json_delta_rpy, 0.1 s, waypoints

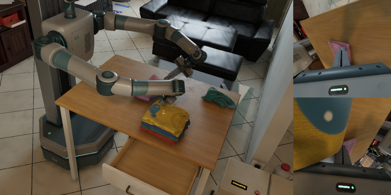R 634 -47 791, -61 31 -73, -76 2 65, 2. L 626 184 792, -63 -21 -75, 77 -1 -64, 3. Base. Camera 1074 -1150 1728, -31 72 -62, 89 45 7

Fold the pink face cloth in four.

{"right": {"position": {"x": 0.8, "y": -0.3, "z": -2.1}, "rotation": {"roll": 0.2, "pitch": -0.7, "yaw": 0.0}, "grip": 0.13}, "left": {"position": {"x": 0.0, "y": 2.3, "z": -2.3}, "rotation": {"roll": 0.0, "pitch": -0.3, "yaw": 0.0}, "grip": 0.13}, "base": {"forward": -0.6, "left": 0.0, "turn_left": 0.0}}
